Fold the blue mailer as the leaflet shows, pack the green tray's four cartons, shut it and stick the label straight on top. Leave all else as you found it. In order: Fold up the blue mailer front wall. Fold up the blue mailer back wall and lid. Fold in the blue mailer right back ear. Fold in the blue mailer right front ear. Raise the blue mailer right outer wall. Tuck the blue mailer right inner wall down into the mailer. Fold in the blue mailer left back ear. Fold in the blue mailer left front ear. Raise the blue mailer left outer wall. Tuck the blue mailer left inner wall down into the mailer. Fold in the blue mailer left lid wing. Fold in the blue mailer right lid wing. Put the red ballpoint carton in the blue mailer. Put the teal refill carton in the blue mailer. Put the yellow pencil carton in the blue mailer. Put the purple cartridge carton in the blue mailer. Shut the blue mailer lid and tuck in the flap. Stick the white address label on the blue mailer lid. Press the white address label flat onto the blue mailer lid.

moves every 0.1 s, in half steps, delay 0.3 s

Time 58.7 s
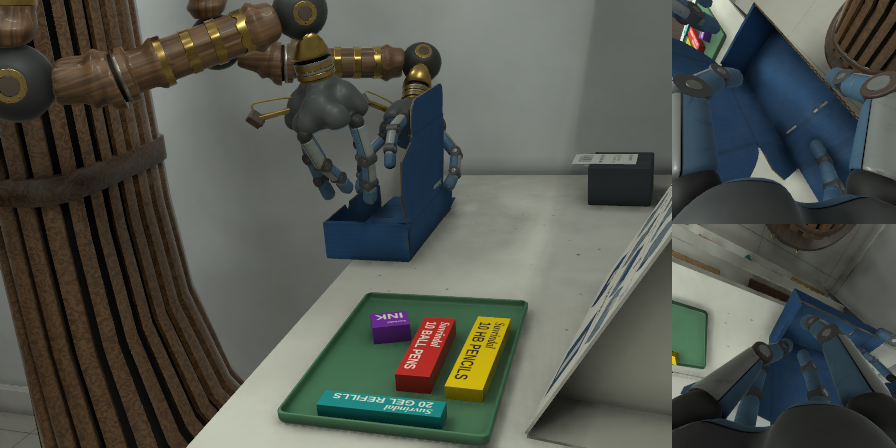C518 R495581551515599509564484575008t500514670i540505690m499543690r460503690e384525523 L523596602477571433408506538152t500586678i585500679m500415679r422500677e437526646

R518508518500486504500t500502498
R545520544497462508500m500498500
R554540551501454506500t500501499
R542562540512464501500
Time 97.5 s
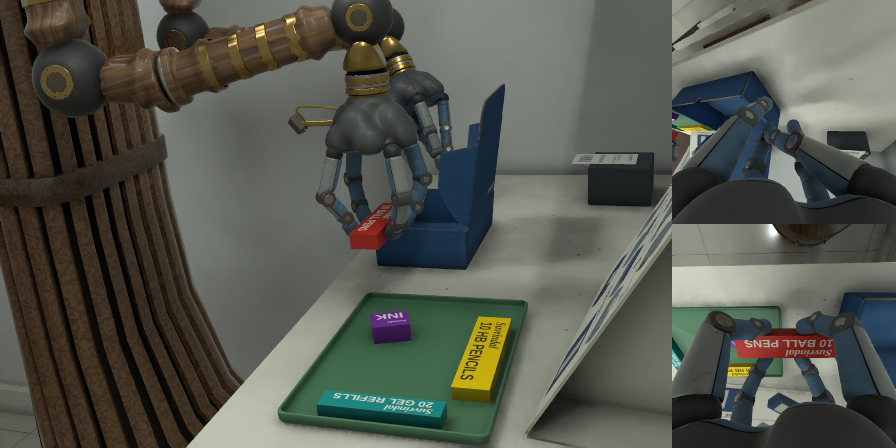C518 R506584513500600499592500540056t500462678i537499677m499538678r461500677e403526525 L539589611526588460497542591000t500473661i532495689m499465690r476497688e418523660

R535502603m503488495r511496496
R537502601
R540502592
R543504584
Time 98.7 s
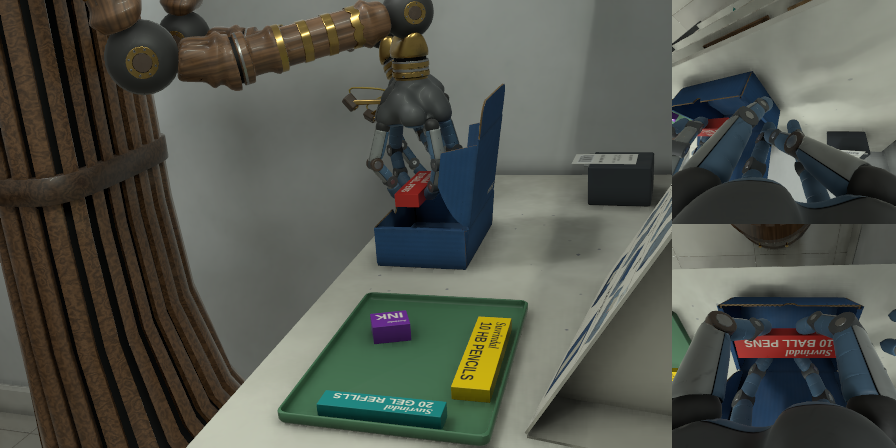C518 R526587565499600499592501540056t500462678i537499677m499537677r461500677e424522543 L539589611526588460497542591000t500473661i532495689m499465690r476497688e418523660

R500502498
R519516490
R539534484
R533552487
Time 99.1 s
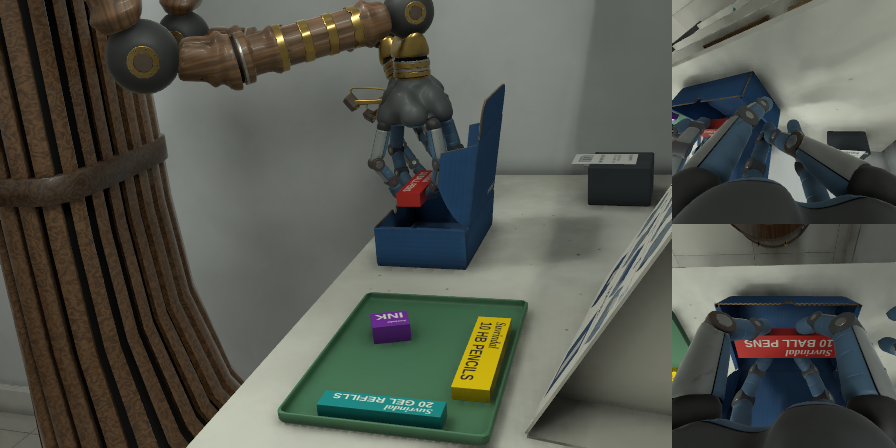C518 R526587565500600500592500540056t500462678i537499677m499538677r462500677e424522543 L539589611526588460497542591000t500473661i532495689m499465690r476497688e418523660

R515564492
R504564496
R498556498
R496540498m505489495r510495496
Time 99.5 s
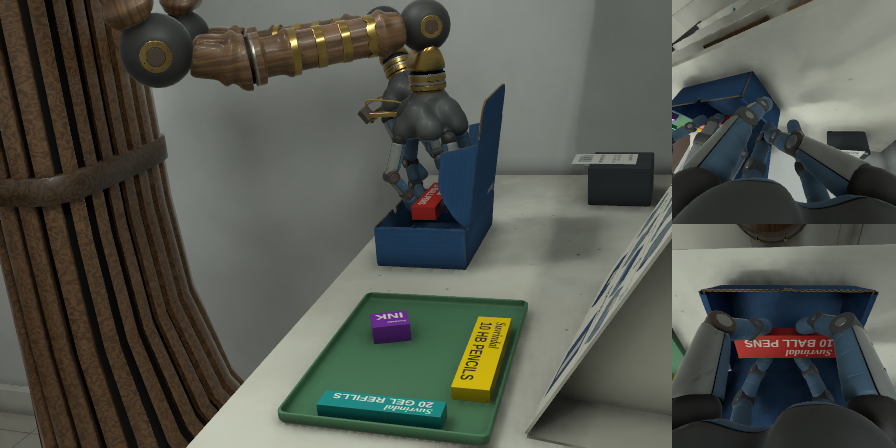C518 R532595563499600500592501540056t500462678i538499678m499538677r462500677e430521545 L539589611526588460497542591000t500473661i532495689m499465690r476497688e418523660

R498522498t500506498i493504498m504491497r508496498
R498508498t500502499i498501499m501497499r503499499
Rt500499500i501500500m500501500r499500500
Rt500499500m500501500r499500500
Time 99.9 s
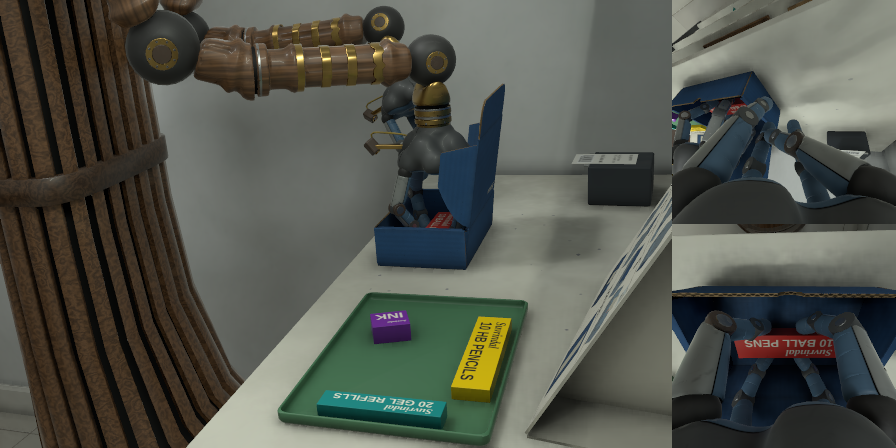C518 R533607563499600500592501540056t500462678i538499678m499538677r462500677e432520546 L539589611526588460497542591000t500473661i532495689m499465690r476497688e418523660

R498498500t500498500i502501500m500502500r498499500
Rt500498500i503501500m501502500r498499500
Rt500496500i504501500m501503500r497499500
hold
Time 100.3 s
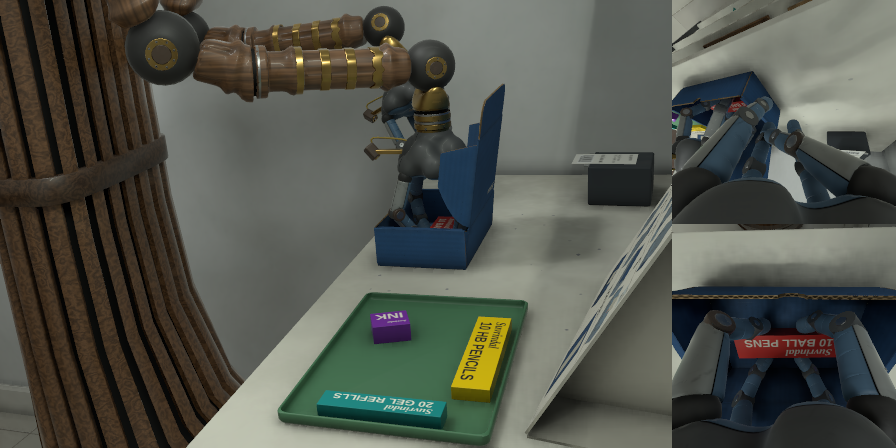C518 R533609562500600500592500540059t500460678i539498678m498539678r460501678e431520546 L539589611526588460497542591000t500473661i532495689m499465690r476497688e418523660

Ri502500500m500502500
Rt500499500i502500500m500503500r499500500
Rt500498501i502501501m501503501r498500501
Ri502501501
R498492498i502501501r498500501
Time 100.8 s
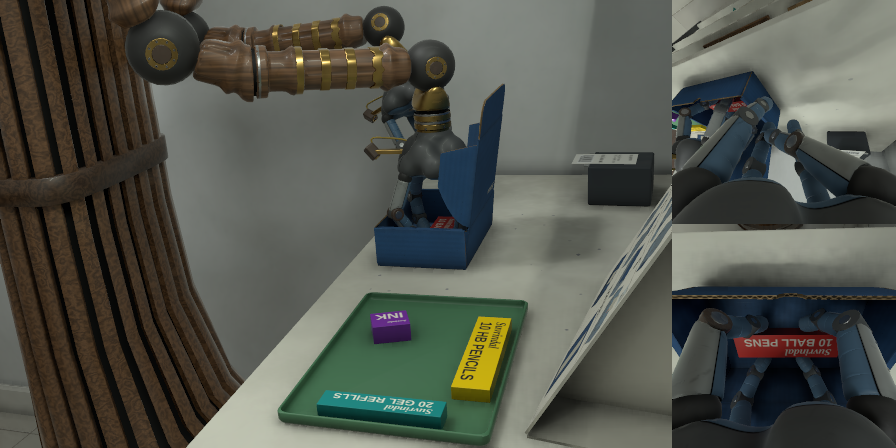C518 R533609563500600500592500540068t500456678i544499678m499544678r456500678e431520546 L539589611526588460497542591000t500473661i532495689m499465690r476497688e418523660

R496462498m500501500
R492430499i501500500
R478412498
R461410494
R434432483
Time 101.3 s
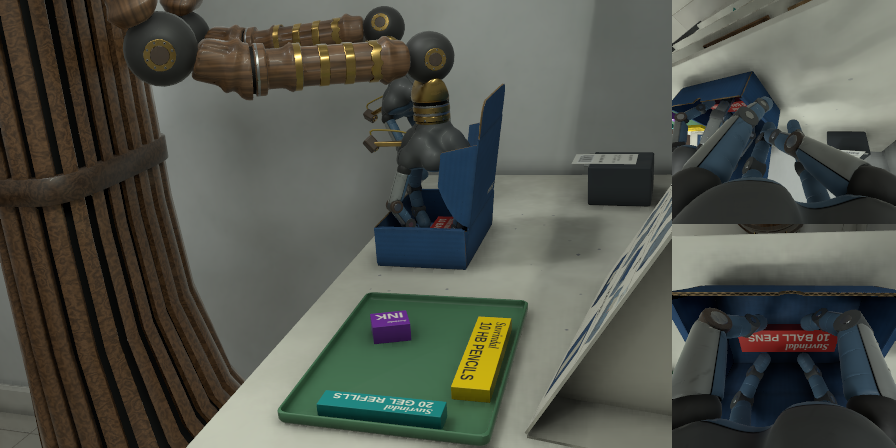C518 R533603562500600500592500540071t500454679i546500679m500545679r455500679e431520545 L539589611526588460497542591000t500473661i532495689m499465690r476497688e418523660

R414458465500506502500i499500500
R421480436500530502500
R441492412500554502500t500501500r501500500
R451496400500564502500t500504499i495500499m500495499r505500499
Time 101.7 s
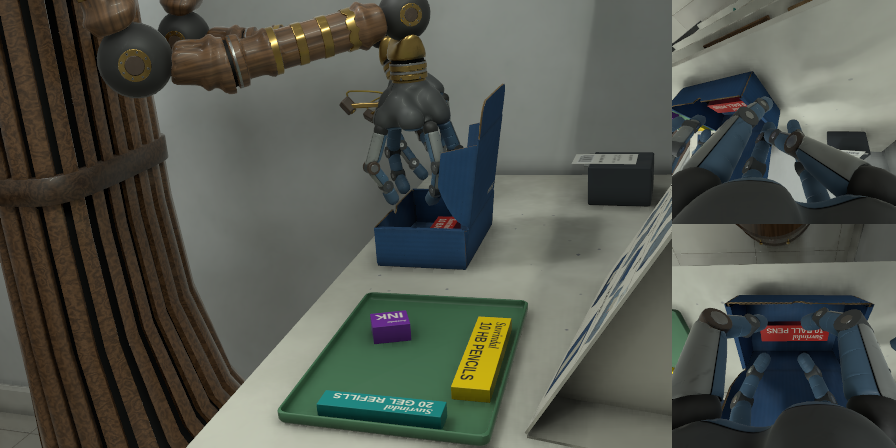C518 R522587560501600500592499540072t500454679i546500679m500546679r454500679e422523541 L539589611526588460497542591000t500473661i532495689m499465690r476497688e418523660

R455496398500564502500t500501500i499500500m500499500r501500500
R461498397500556502500
R469498395500548502500
R479498394500540500500
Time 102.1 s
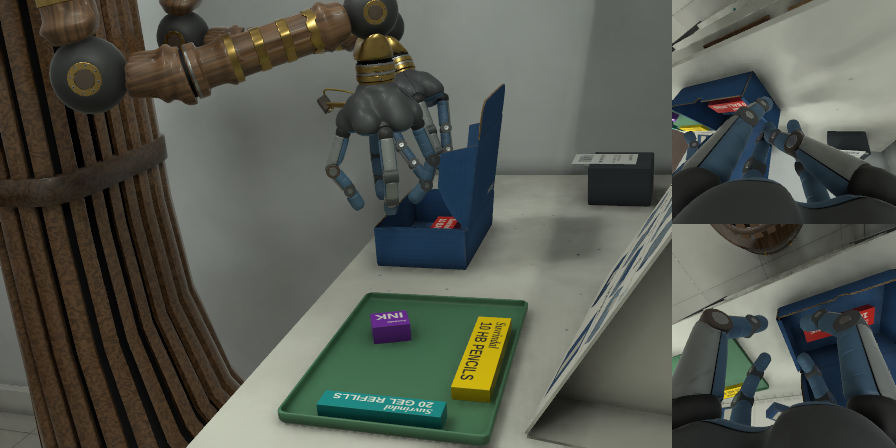C518 R510585541501600500600499502068t500456679i543500678m500544678r457500678e408526530 L539589611526588460497542591000t500473661i532495689m499465690r476497688e418523660

R487500393500532500500
R493500392500528500500
R495500392498528500500
R493502392498528500500
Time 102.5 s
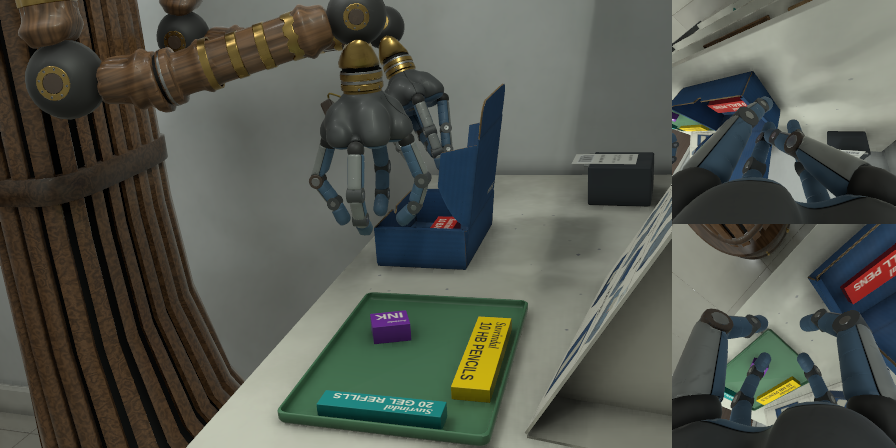C518 R504585518500600500594500467069t500456679i544500679m500544679r456500679e401526525 L539589611526588460497542591000t500473661i532495689m499465690r476497688e418523660

R493500392498528500500
R493498392498528500500
R491500392498528500500
R493500392498528498500
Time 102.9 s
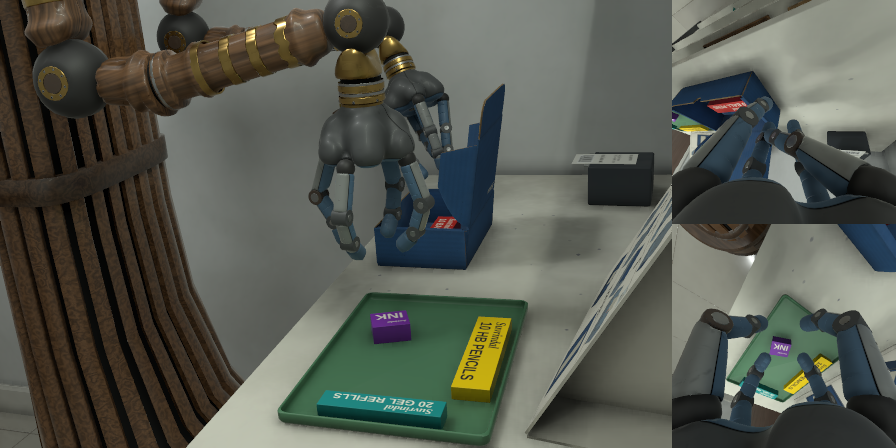C518 R503585495500600501585501448069t500456679i544500679m500544679r456500679e404526525 L539589611526588460497542591000t500473661i532495689m499465690r476497688e418523660

R493500394498526498500e559492508
R493500394496528500500e571488507
R495500396496528500500
R493498390496528500500
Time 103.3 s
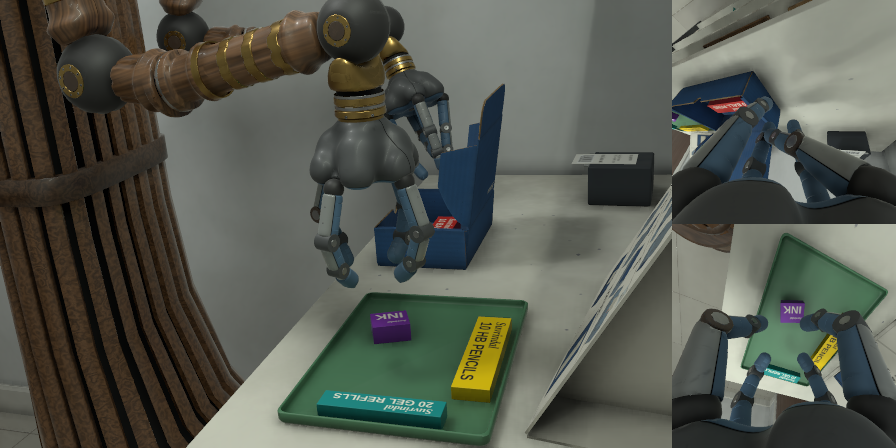C518 R502585471500600501572501431069t500456679i544500679m500544679r456500679e412525525 L539589611526588460497542591000t500473661i532495689m499465690r476497688e418523660

R493498392498528500500
R493504394498528500500
R494512404496524500500
R497530436496516500500
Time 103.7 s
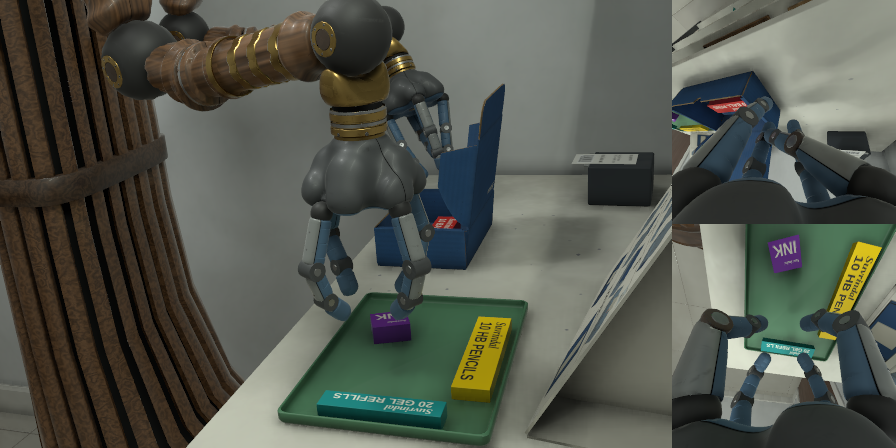C518 R500586447500600501556501417069t500456679i544500679m500544679r456500679e428522524 L539589611526588460497542591000t500473661i532495689m499465690r476497688e418523660

R499546470496508500500
R499542492
R498526502
R498510504
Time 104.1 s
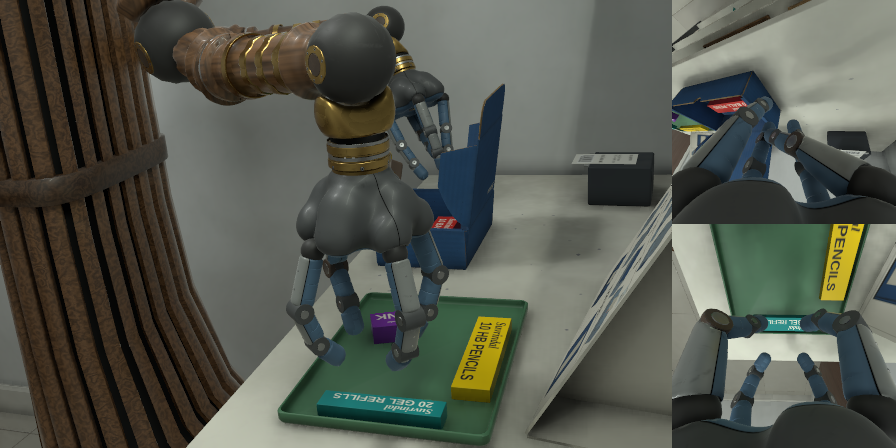C518 R500591430500600502543502410069t500456679i544500679m500545679r456500679e443516517 L539589611526588460497542591000t500473661i532495689m499465690r476497688e418523660

hold
hold
hold
hold
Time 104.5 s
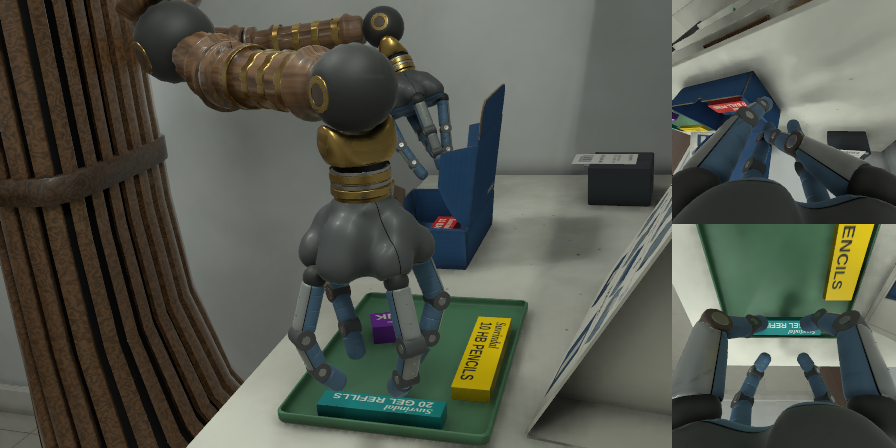C518 R499596430499600501542501409069t500456679i544500679m500545679r456500679e443516516 L539589611526588460497542591000t500473661i532495689m499465690r476497688e418523660

R500498502
hold
R500498502
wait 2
R498522500
R498544502t500502500i498500500m500498500r502500500
R501546506t500503499i497500499m500497499r504500499
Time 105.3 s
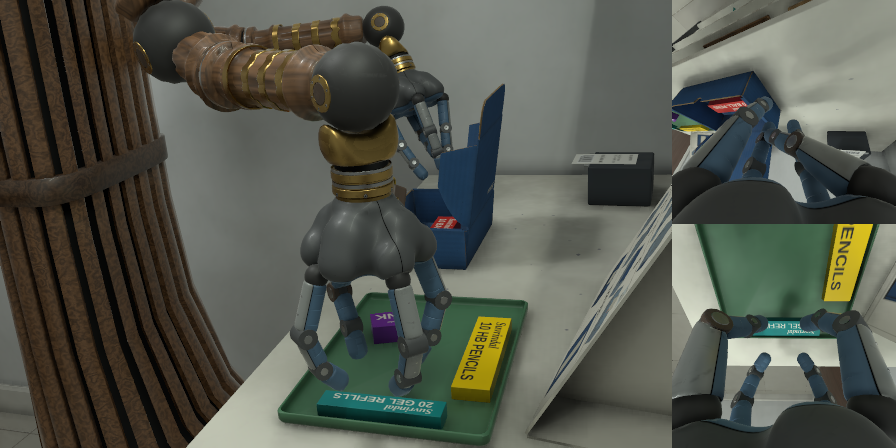C518 R500596430499600500542500409069t500456679i544500679m500545679r456500679e442516516 L539589611526588460497542591000t500473661i532495689m499465690r476497688e418523660

R503536510t500506498i492500498m500492498r508500498
R504520516t500504500i496500500m500497500r504500500
R504506522i497500501m500498501r503500501
R502506516t500502501i498500501m500498501r497500501e501500510
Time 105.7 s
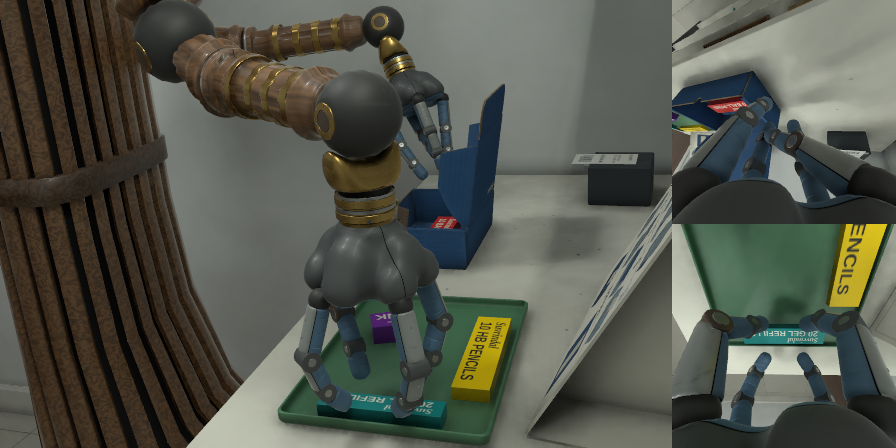C518 R500603430499600501542501409066t500457679i542500678m500543678r457500679e443516515 L539589611526588460497542591000t500473661i532495689m499465690r476497688e418523660

R501512506t500503501m500497501
R500510500t500501500m500499500r503500500
Rt500504498i493500498m500494498r510500498
Rt500501500i499500500m500498500r504500500
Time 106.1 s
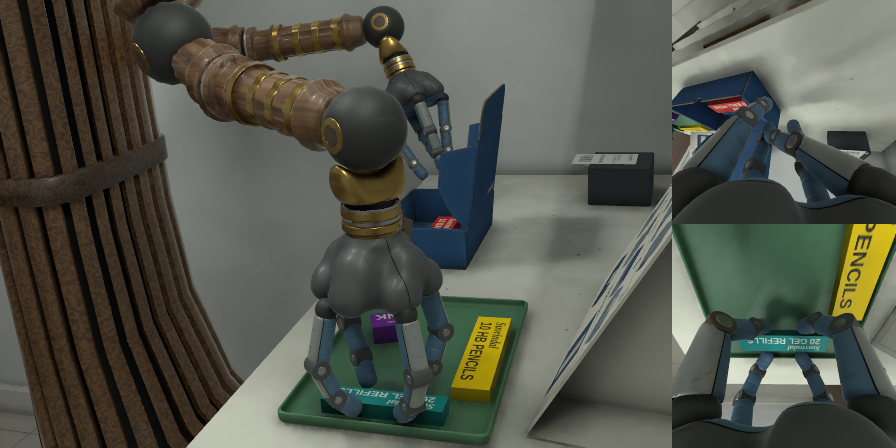C518 R501607434499600500542500409058t500462679i538500679m500539678r461500679e442517517 L539589611526588460497542591000t500473661i532495689m499465690r476497688e418523660

Rt500503499i498500499m500496499r501500499
Rt500505498i494500497m500493497r504500497
Rt500509496i488500495m500488495r510500495
R498498502m500489495
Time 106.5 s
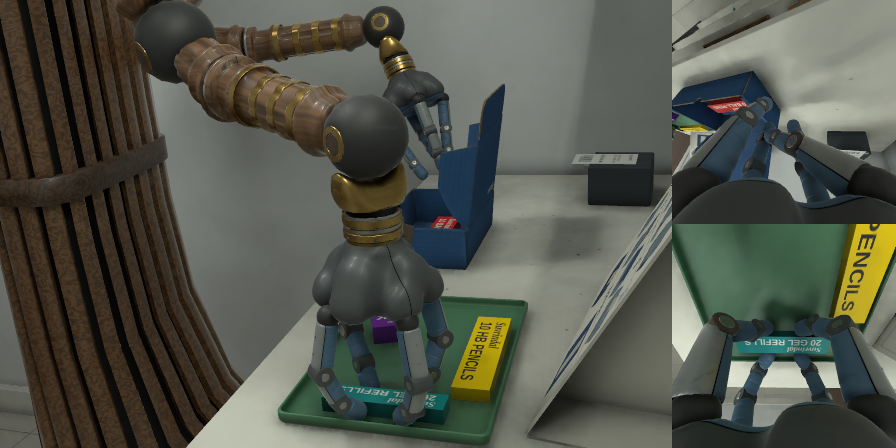C518 R501608433499600500542500409050t500465678i534500678m500535678r466500678e442516516 L539589611526588460497542591000t500473661i532495689m499465690r476497688e418523660

Rm501490496
Rt500506498i492502497r508499497
hold
Rr508498497
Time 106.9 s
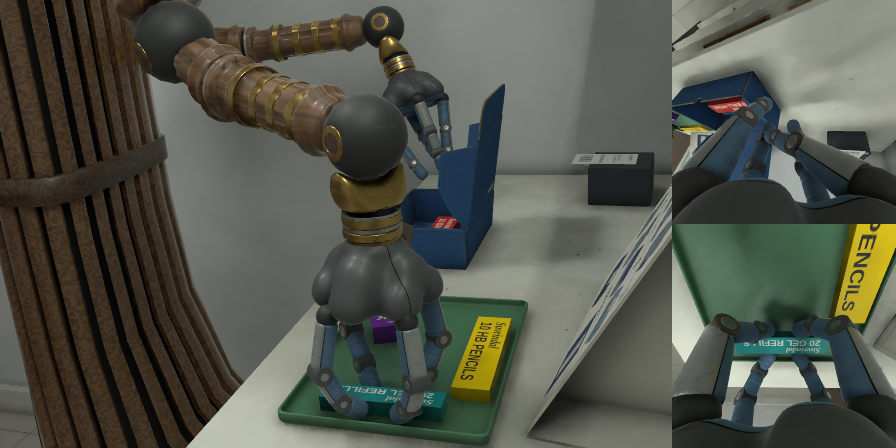C518 R501608434499600500542500409043t500469677i530499676m499531676r468501676e442516516 L539589611526588460497542591000t500473661i532495689m499465690r476497688e418523660

hold
Rm502491497
Ri492503497
R498494500
R498466500
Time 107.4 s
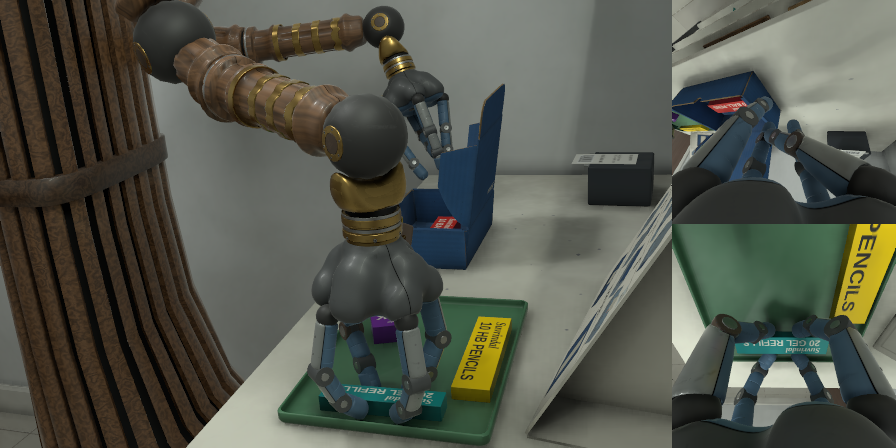C518 R501608434499600500542500409042t500469677i530499676m499531676r468501676e442516517 L539589611526588460497542591000t500473661i532495689m499465690r476497688e418523660

R498434502
R499410508500496500500
R498404520500492500500
R499426550500478500500
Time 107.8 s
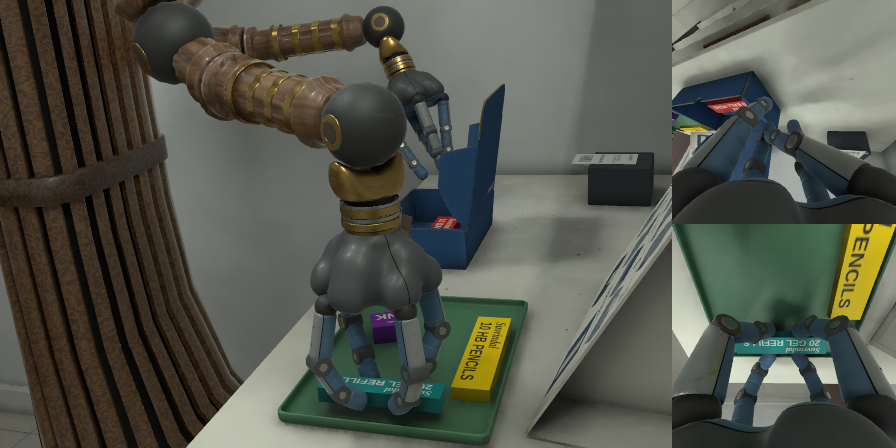C518 R501604433500600500542500409042t500469677i530499677m499531677r468501676e442517517 L539589611526588460497542591000t500473661i532495689m499465690r476497688e418523660

R503456584502464500500
R503480604502456502500i491504496m503491496r508497497
R501494608502454502500
R501500610502454500500
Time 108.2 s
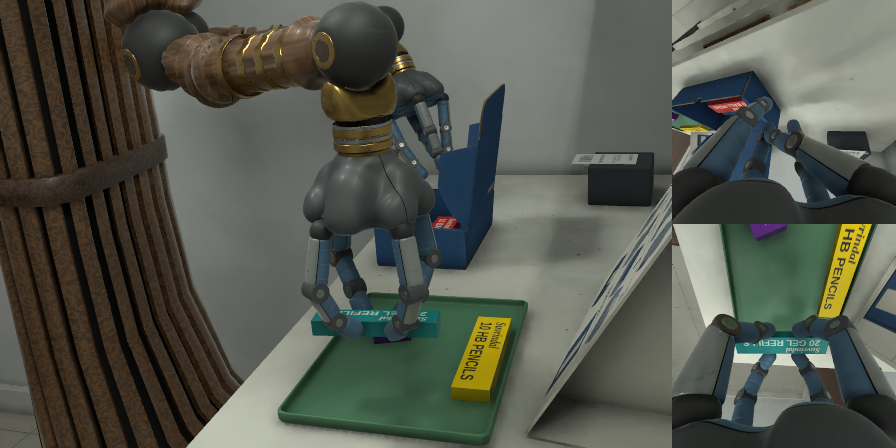C518 R502586441500600499553499415042t500469677i530499677m499531677r468501676e437519521 L539589611526588460497542591000t500473661i532495689m499465690r476497688e418523660

R501500610502454500500
R501498610502452500500
R503498610502452500500
R503500610504454502500
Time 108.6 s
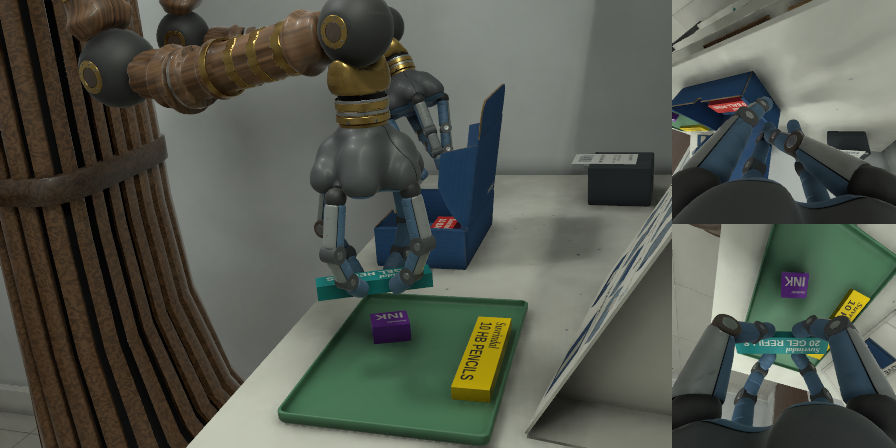C518 R502585461500600499575499434042t500469677i530499677m499531677r468501676e420524525 L539589611526588460497542591000t500473661i532495689m499465690r476497688e418523660

R501500610504454502500
R501498610502452500500
R501498610502452500500
R501498610502454500500i492505496m504491496r507496497
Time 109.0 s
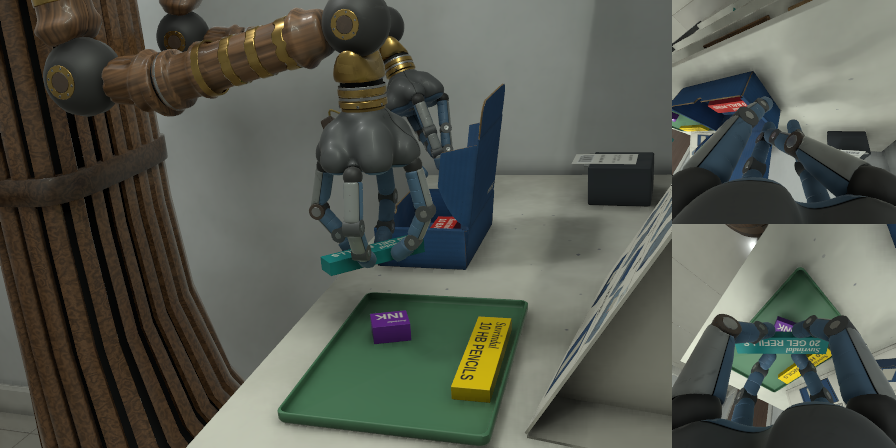C518 R503585488500600499595500468042t500469677i530499677m499531677r468501676e407526525 L539589611526588460497542591000t500473661i532495689m499465690r476497688e418523660

R505498610502456500500
R511500607502460502500
R519500607502466502500
R527502604502474500500
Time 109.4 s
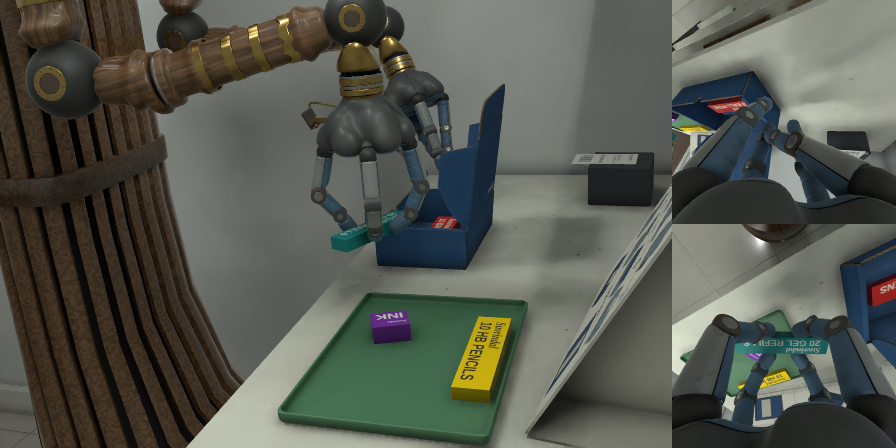C518 R504584512500600499600500503042t500469677i530499676m499531677r468501676e401526524 L539589611526588460497542591000t500473661i532495689m499465690r476497688e418523660

R533502601502480500500
R537502601502482500500
R539502601502482500500
R540504594502484500500
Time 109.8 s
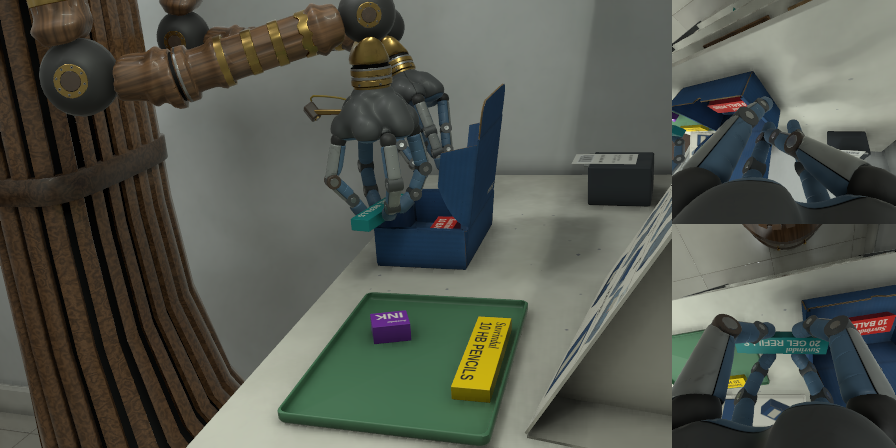C518 R508585532500600499597500524042t500469677i530499676m499531677r468501676e405526528 L539589611526588460497542591000t500473661i532495689m499465690r476497688e418523660

R541504586500488498500i492506496m505491496r507495497e549488547
R541504568500492498500
R540504552
R529502531
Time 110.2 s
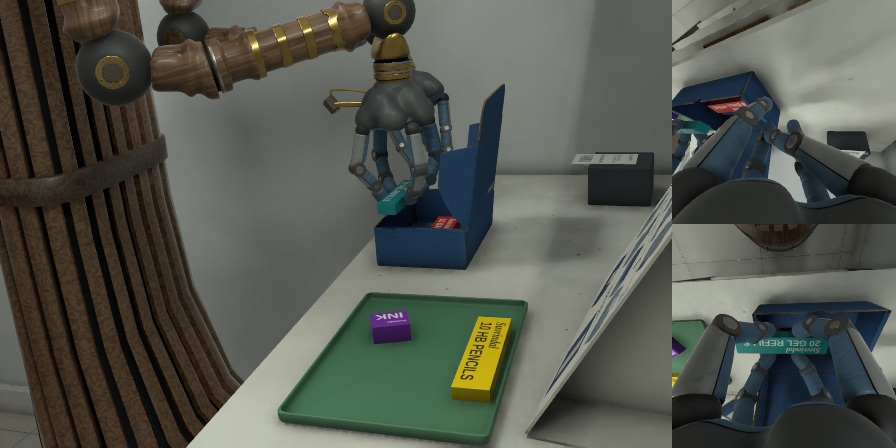C518 R518586556499600499593501538042t500469677i530499676m499531677r468501676e415525535 L539589611526588460497542591000t500473661i532495689m499465690r476497688e418523660

R518500518
hold
hold
hold
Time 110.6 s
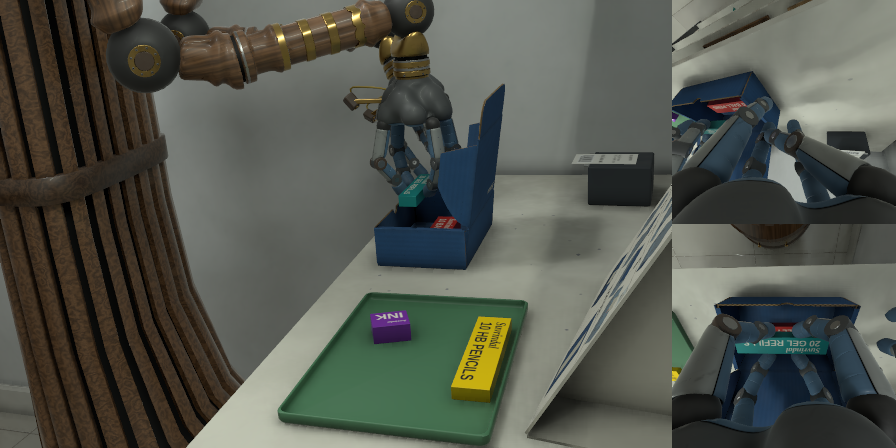C518 R526587566499600499592501540042t500469677i530500676m499531677r468500676e424522544 L539589611526588460497542591000t500473661i532495689m499465690r476497688e418523660

R498498500
R502502500m506491496
R521518490
R540538482
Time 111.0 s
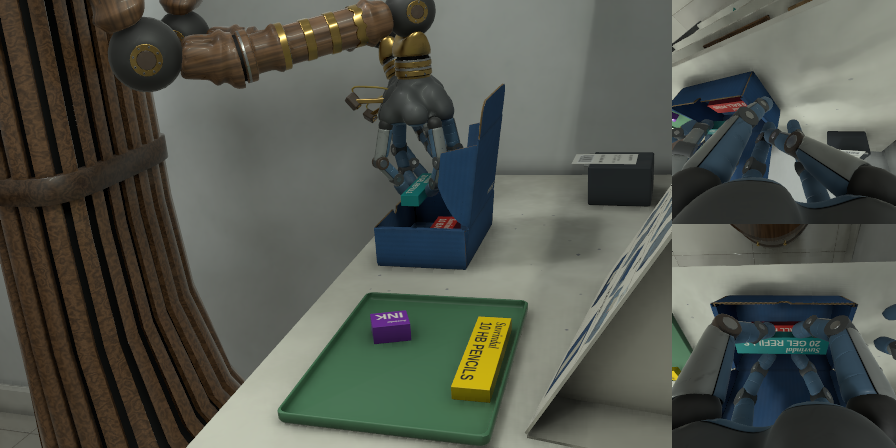C518 R527587567500600499592500540042t500469677i530500676m499531677r468500676e425522544 L539589611526588460497542591000t500473661i532495689m499465690r476497688e418523660

R535556486
R515562492
R500548496
R496528498t499505498i494504498m504493497r505496498
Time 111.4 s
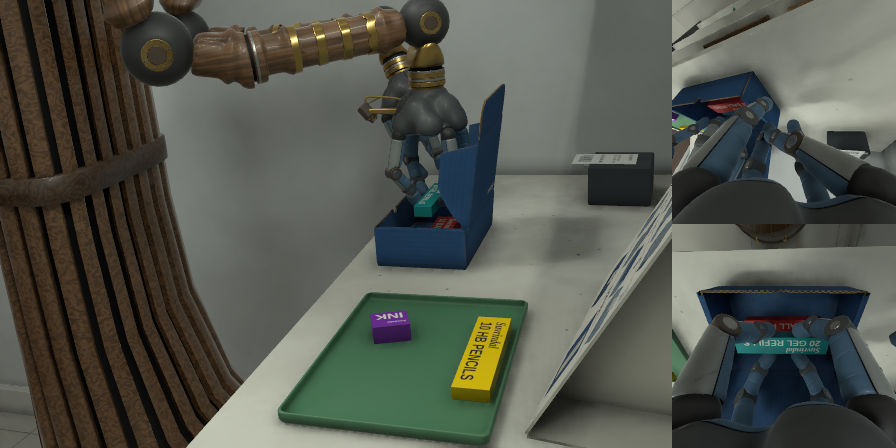C518 R533593565500600500592501540042t500469677i530500676m499531677r468500676e429520546 L539589611526588460497542591000t500473661i532495689m499465690r476497688e418523660

R496512498t500502499i498502499m502498499r502499499
Rt500499500i501500500m500501500r499500500
Rt500498500i501500500m500501500r499500500
Rt500498500i502501500m500502500r498499500
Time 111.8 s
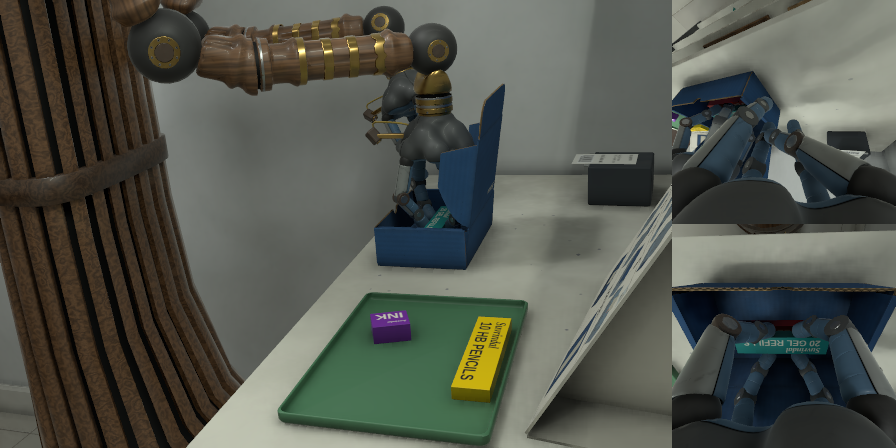C518 R534603564500600499592501540042t500469677i530500677m499531677r468501676e432519546 L539589611526588460497542591000t500473661i532495689m499465690r476497688e418523660

Rt500498500i502501500m501502500r498499500
Ri502501500
hold
hold
Rr501500500
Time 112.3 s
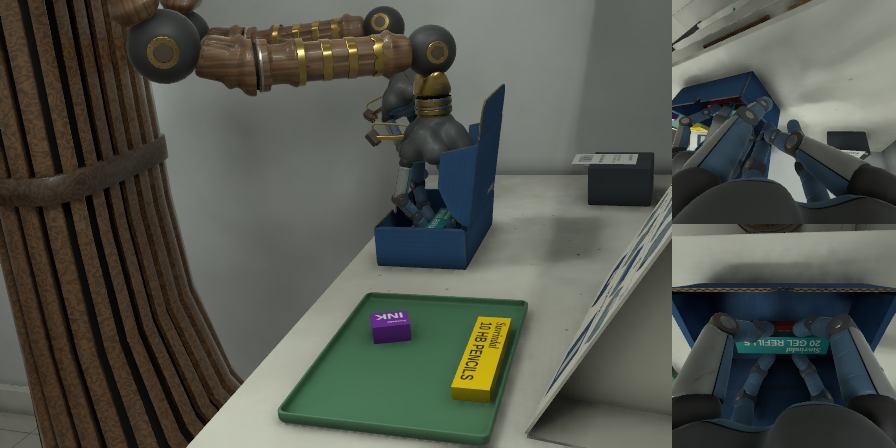C518 R534603564500600499592500540048t500466677i533499677m498534677r466501677e432520546 L539589611526588460497542591000t500473661i532495689m499465690r476497688e418523660

R498494500
R496468500
R490440499r501500500
R469430493t500498500i501500500m500501500r499500500
R448436483t500497501i503500501m501503501r497499501
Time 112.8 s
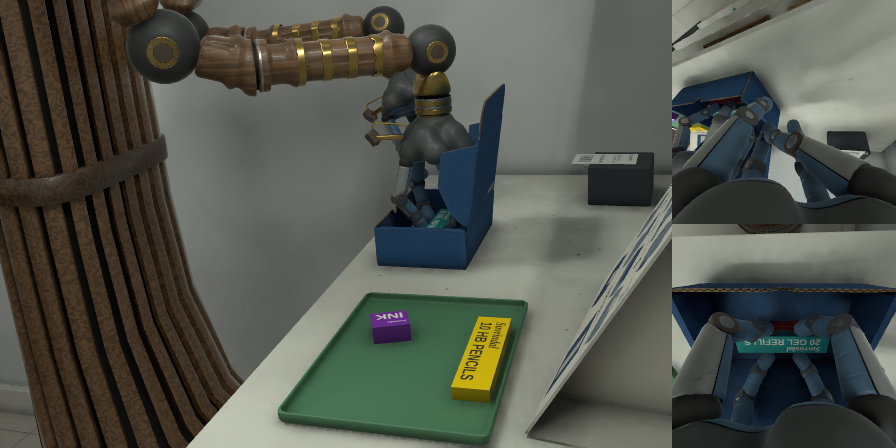C518 R534603564500600499592500540049t500466677i534500677m499535677r465501677e432520546 L539589611526588460497542591000t500473661i532495689m499465690r476497688e418523660

R429452471t500496501i504500501m501503501
R419470460t500495501i507500501m501506501r494500501 L493496495500496502500
R429486437t500493501i508500501m500508501r492500501 L473490477501476514500e491502487
R445494417t500497501i504500501m500503501r496500501 L453484459505454526500
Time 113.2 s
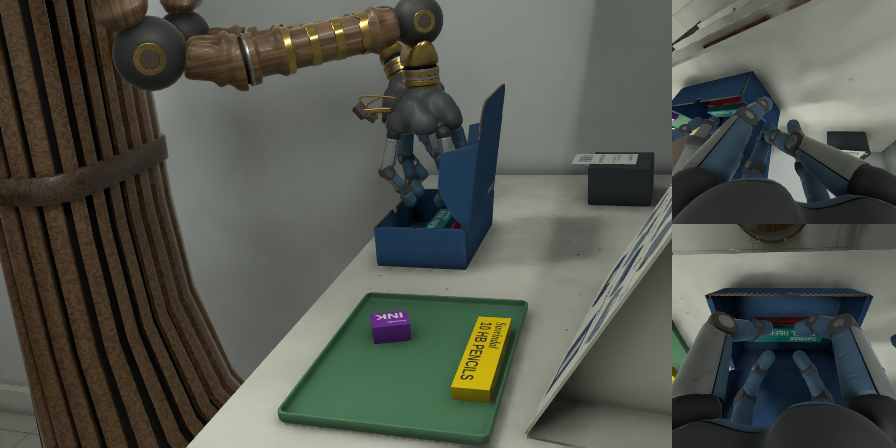C518 R528589563501600499592499540052t500464677i535500677m499536677r465501677e425522543 L539589611526588460497542591000t500473661i532495689m499465690r476497688e418523660

R454496406t500494500i506500501m500506500r493500501 L444482447507442531500
R458496402500498502500t500498500i502500501m500502500r498500501 L444484441507440533500
R469498399t500494500i507500500m500507500r493500500 L450488429509440533500
R487500395t500493500i508500500m500508500r492500500 L461494416515440533500
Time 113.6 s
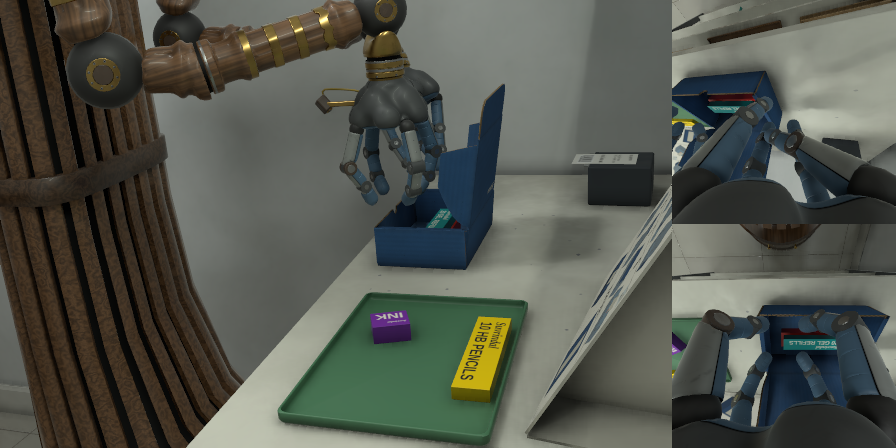C518 R515585553501600499592499540065t500458679i542500678m500542679r458500678e411526533 L535588608524590464483541590000t500473661i532495689m499465690r476497688e416523658

R509500393 L472498406521444530500
R527500395 L480502402523448528500
R533500396r499500500 L482512407521452526500
R536500398 L483522417519456524500
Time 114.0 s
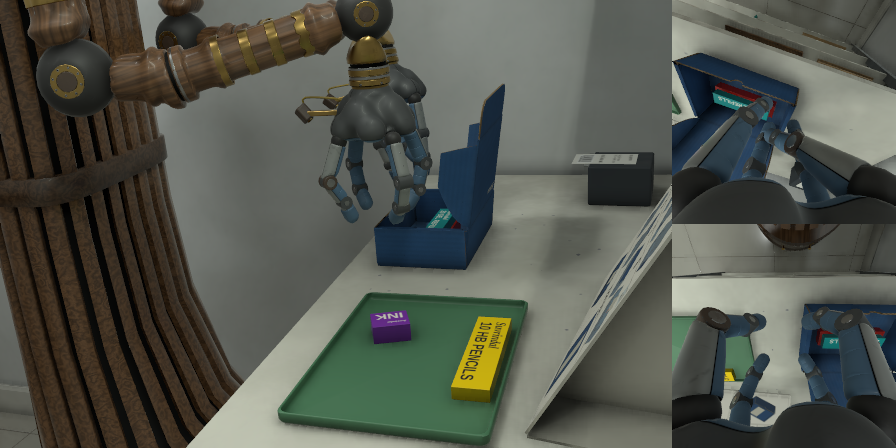C518 R508584528500600500591500541078t500451679i549500679m500549679r451500679e404526527 L523585592513597481432523570000t500473661i532495689m499465690r476497688e421524652

R534498398498498500500e566490517 L486532445514472517500
R534498398 L494542477507488509500
R534498402 L496538498
R534498400 L498524502
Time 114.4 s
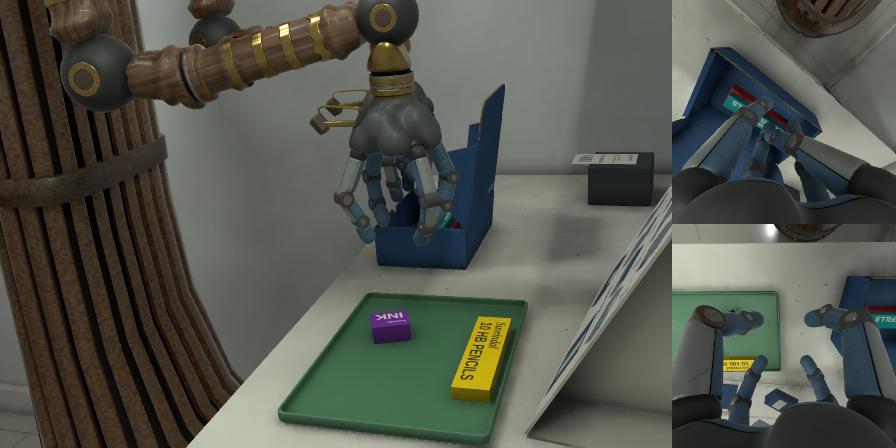C518 R515585505500600501591500541085t500448679i552500679m500552679r447500679e414525529 L519588573498600500409498541000t500473661i532495689m499465690r476497688e440526640

R536498398 L498512502
R536498398498500498500
R536502398
R536508402
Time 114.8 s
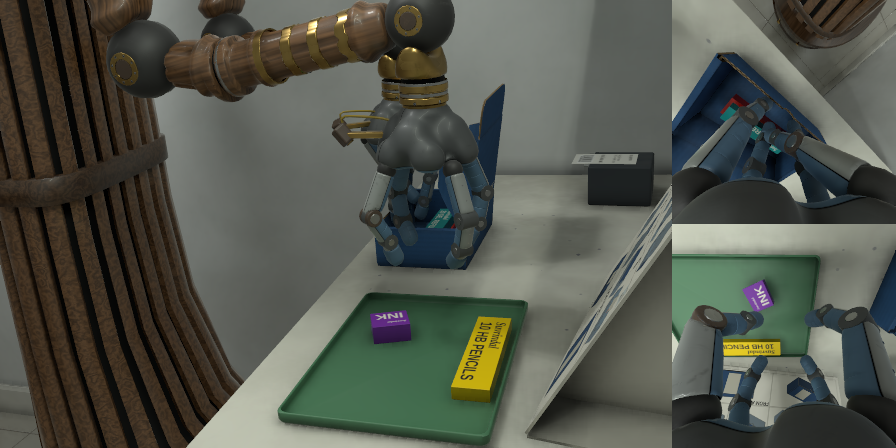C518 R522585483499600501591500542085t500448679i553500679m500553679r447500679e430522530 L518596570494600503407493536000t500473661i532495689m499465690r476497688e444526637

R527524427496500498500
R514542462
R503544488
R500530500e506496501
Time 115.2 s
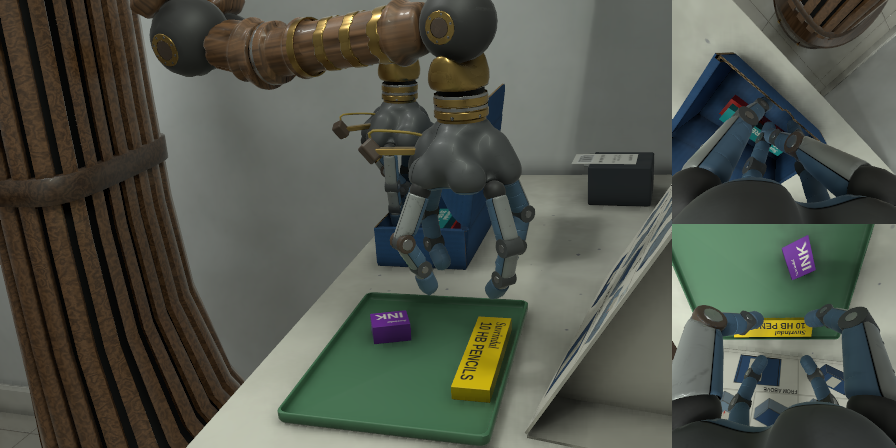C518 R530587460499600502591500542085t500448679i553500679m500553679r447500679e448514524 L518597570494600503407493536000t500473661i532495689m499465690r476497688e444526637

R498516504
hold
hold
hold
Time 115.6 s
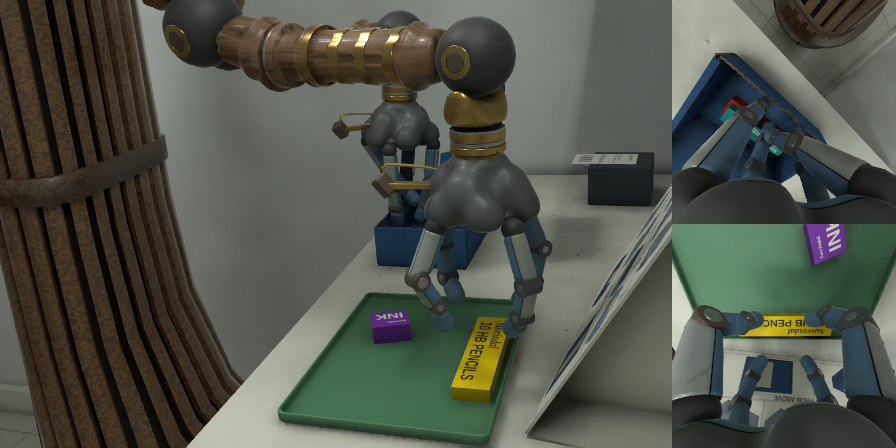C518 R532595455499600501591500542085t500448679i553500679m500553679r447500679e452512521 L518597570494600503407493536000t500473661i532495689m499465690r476497688e443526637

R498522502
R498544502t500501500i498500500m500498500r502500500
R494546503t500503499i495500499m500495499r505500499
R490534505t500502500i498500500m500498500r502500500
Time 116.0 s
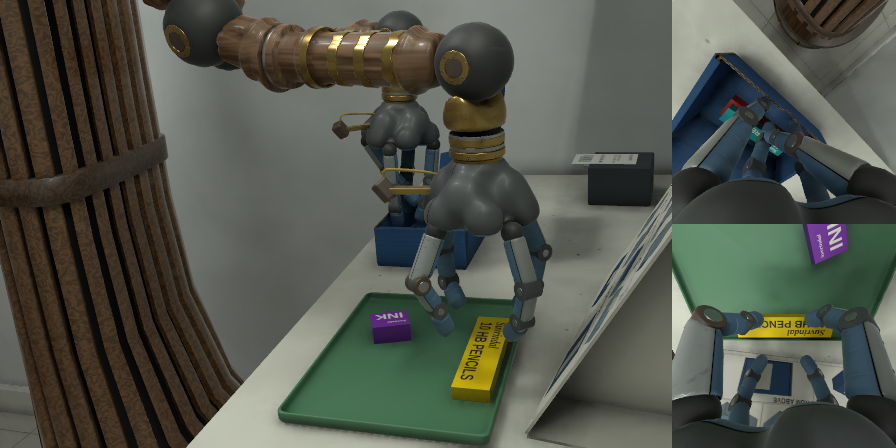C518 R532596455500600500591500542085t500448679i553500679m500553679r447500679e452512521 L518597570494600503407493536000t500473661i532495689m499465690r476497688e444526637

R483520508t500504500i495500500m500496500r505500500
R479508508m500496500
R485508508t500504500i495500500m500496500r504500500
R492514505t500499500i499500500m500500501r500499500
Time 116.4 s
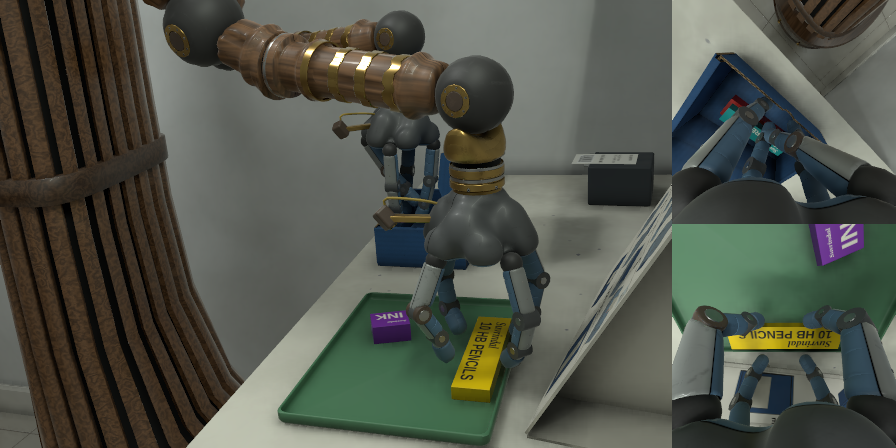C518 R531605455500600500591500542080t500450678i549500679m500549678r451500678e452512520 L518597570494600503407493536000t500473661i532495689m499465690r476497688e444526637

Rt500503500i495500499m500496499r505500499
Rt500507498i490500497m500490497r510500497
hold
R498498502t500506498i490500497m500491497r510500497
